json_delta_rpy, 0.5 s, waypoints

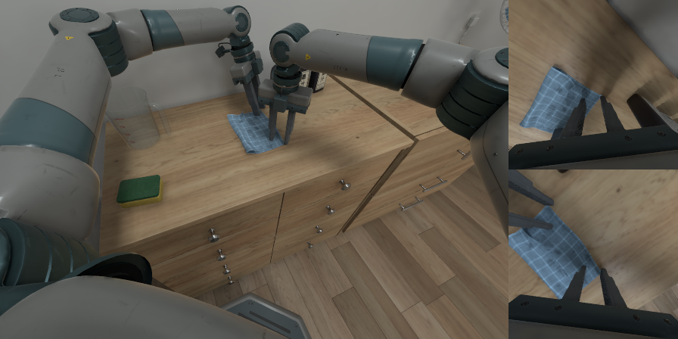R 605 145 18, 0 0 -100, -2 -100 0, 35. L 718 257 21, 0 -30 -96, 100 0 0, 35. Camera 127 32 455, 59 24 -77, 38 -92 0

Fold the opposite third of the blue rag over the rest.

{"right": {"position": {"x": 0.3, "y": 0.6, "z": -6.2}}, "left": {"position": {"x": -0.3, "y": 0.4, "z": -6.5}}}
